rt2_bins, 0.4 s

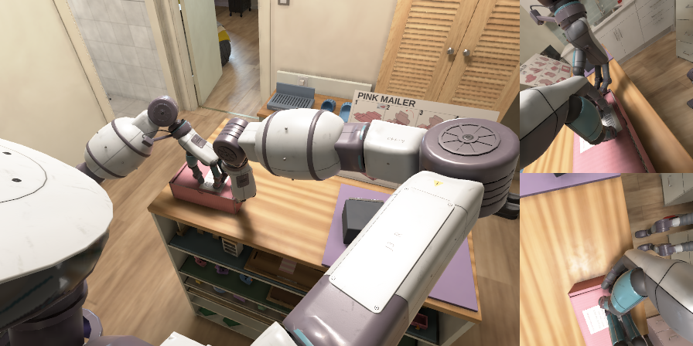R 661 64 1000, 57 54 -61, -45 -42 -79, 16, tips 22 39 153, 30 77 155, 6 76 154. L 647 157 982, 1 -1 -100, -3 100 -2, 32, tips 24 -30 154, 31 -84 156, 5 -81 154. Base. Camera 78 -266 1649, 67 29 -68, 38 -93 -3

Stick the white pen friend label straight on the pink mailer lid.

0 128 128 128 128 128 128 206 128 128 128 128 128 128 128 128 128 159 127 129 127 129 127 206 126 126 127 127 130 127 128 128 128 128 128 128
